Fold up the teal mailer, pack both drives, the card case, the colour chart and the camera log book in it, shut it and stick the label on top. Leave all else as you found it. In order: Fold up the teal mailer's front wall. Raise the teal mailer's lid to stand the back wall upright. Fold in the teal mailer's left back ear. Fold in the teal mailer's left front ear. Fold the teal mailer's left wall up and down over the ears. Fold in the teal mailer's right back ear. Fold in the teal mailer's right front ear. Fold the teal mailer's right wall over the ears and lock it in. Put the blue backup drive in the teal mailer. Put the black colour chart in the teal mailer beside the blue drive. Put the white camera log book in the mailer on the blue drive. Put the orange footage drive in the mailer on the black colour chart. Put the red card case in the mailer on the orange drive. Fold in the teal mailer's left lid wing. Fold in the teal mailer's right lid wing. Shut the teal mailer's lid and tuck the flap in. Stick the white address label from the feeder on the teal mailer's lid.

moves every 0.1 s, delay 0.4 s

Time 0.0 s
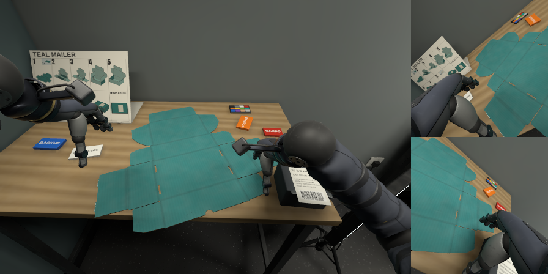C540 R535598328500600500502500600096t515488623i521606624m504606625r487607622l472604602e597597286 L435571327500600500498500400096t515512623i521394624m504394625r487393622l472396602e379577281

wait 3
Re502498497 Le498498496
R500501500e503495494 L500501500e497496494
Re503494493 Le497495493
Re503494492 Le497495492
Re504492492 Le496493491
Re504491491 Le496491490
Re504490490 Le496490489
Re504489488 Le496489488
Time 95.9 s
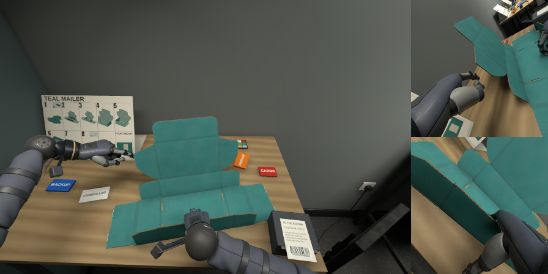C540 R489660313507600498475503597096t515487623i521606624m504606625r487607622l472604602e567628266 L417629362526595516419531450000t533419594i529386619m505461570r490463562l477464561e384602268

L503520509501511497500
L505522509501513497500
L507525509501515497500
L511525508501515497500
L515524506501515497500
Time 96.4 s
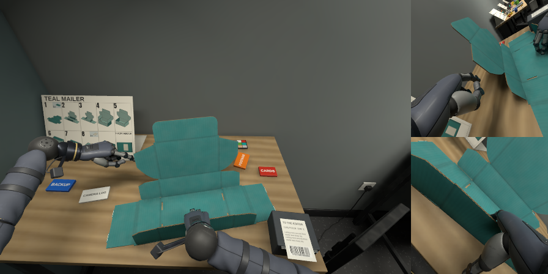C540 R489660313507600498475503597096t515487623i521606624m504607625r487607622l472604602e567628266 L417632363529595515416532456000t533422594i529390622m505460564r490462559l478463554e387603272

L519522503500515497500
L524518502500513497500
L524513501500509498500
L521508500
Rm502505501 L516504499499501500500
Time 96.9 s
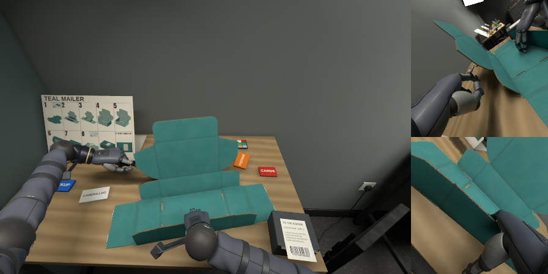C540 R489660313507600498475503597096t515487623i521606624m504606625r487607622l472604602e567628266 L422644366538592508410539480000t532422594i529390621m505460564r490462559l478463554e398600286

L512502498
L508501499
hold
L500501502
hold
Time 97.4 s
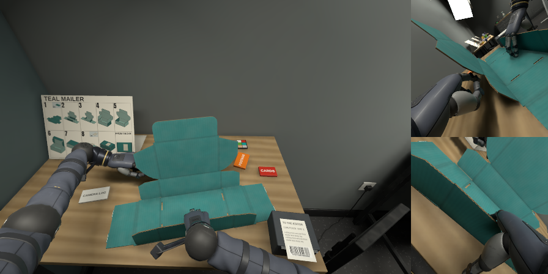C540 R488660313507600498475503597096t515487623i521606624m504606625r487607622l472604602e567628266 L434650365542591503409542493000t532422594i529390621m505460564r490462559l478463554e406600292

hold
L500501501
Rm502505500 L500500499
L500500497
L500499496500499500500
L500499495
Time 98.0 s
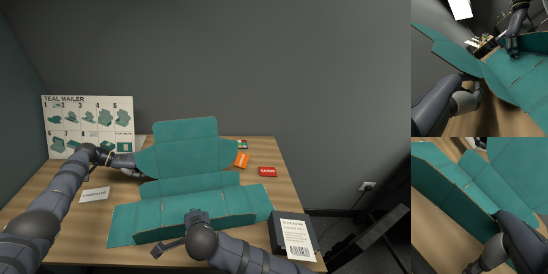C540 R488660313507600498475503597096t515487623i521606624m504606626r487607622l472604602e567628266 L436649364542591503409542493000t532422594i529390621m505460564r490462559l478463554e406602291

L500499495500498499500
L501499495
L501500493500498500500
L501500492500498500500
L501500490499498500500
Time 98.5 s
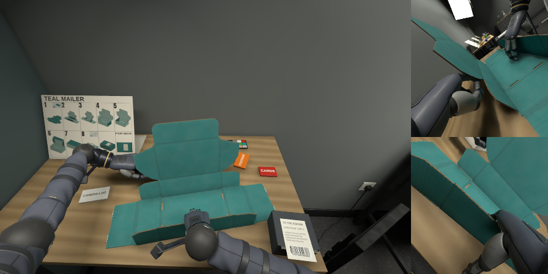C540 R488660313507600498475503597096t515487623i521606624m504607625r487607622l472604602e567628266 L437648362541591503409541492000t532422594i529390621m505460564r490462559l478463554e403605286

L501501489499497500500
L502502487500497500500
L502501487500497499500i500499500e489506479
L502501487500498499500
L502502487500499500500
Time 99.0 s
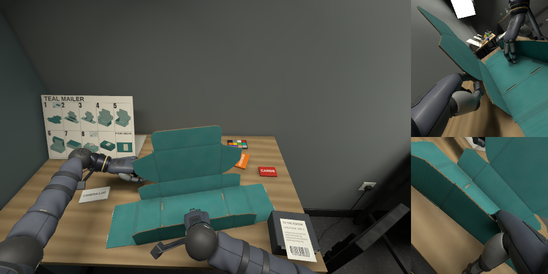C540 R489660313507600498475503597096t515487623i521606624m504607625r487607622l472604602e567628266 L437647357541591505410542489000t532422594i529390622m505460564r490462559l478463554e399609279

L502504487i502499499
L503505487
L503505488
L502505490
L502505492
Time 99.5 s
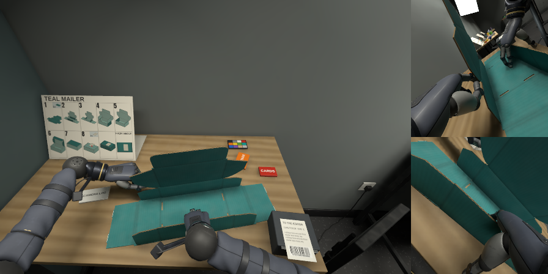C540 R489660313507600498475503597096t515487623i521606624m504606625r487607622l472604602e567628266 L438647349541591507411542484000t532422594i527390622m505460564r490462559l478463554e394613268

L502505493i503500500
L501505494
L501505494
L501505495
L501505496
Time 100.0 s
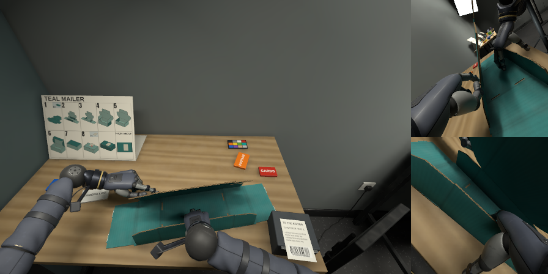C540 R489660313507600498475503597096t515487623i521606624m504607625r487607622l472604602e567628266 L440649342541591507411542484000t532422594i528390621m505460564r490462559l478463554e392615261

L500505497
L500504498
hold
Li502501500
hold
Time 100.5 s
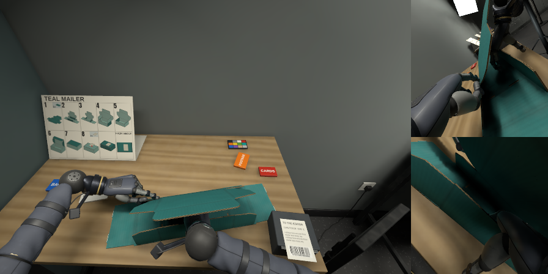C540 R489660313507600498475503597096t515487623i521606624m504607625r487607622l472604602e567628266 L441651339541591507411542484000t532422594i529389621m505460564r490462559l478463554e392616258

hold
Li503502501
L499499505
L498497509
L498496512i501502501
Rm502504501 L498496514
L497496516
L497497518
